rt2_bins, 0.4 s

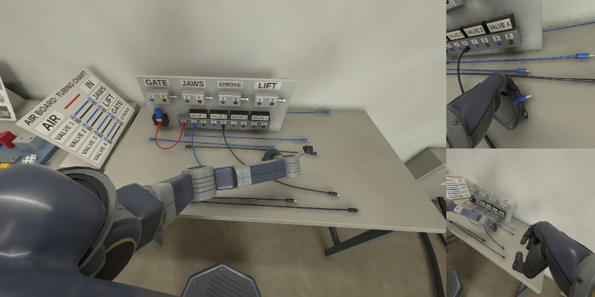R 381 -475 1270, 1 45 -90, 82 51 26, 10, tips 17 29 106, 18 64 108, 6 44 74, -10 40 66, -21 39 59. L 633 -8 845, 29 -24 -93, -64 -77 0, 2, tips 18 -34 105, 19 -57 106, 7 -43 72, -10 -41 64, -21 -39 58. Base. Head 24 50. Camera 104 28 1513, 59 26 -77, 41 -91 0

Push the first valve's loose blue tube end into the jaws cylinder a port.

0 128 128 128 128 128 128 230 128 128 128 128 128 128 128 128 128 128 128 128 128 128 128 125 154 154 118 117 143 254 127 134 131 127 124 132 128 128 124 128 128 125 128 128 126 128 128 128 128 128
